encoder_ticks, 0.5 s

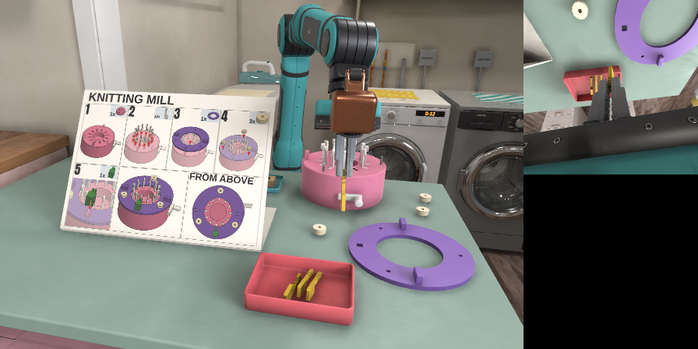R joints -17 11 84 -4 65 11, 819 218 159, 35 4 -94, -12 99 0, 5. Camera 1497 212 399, -92 -20 -35, -21 98 1
1854,2174,3003,2003,2785,2175,5

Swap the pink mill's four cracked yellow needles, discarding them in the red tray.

1868,2280,2939,1853,2627,2400,0
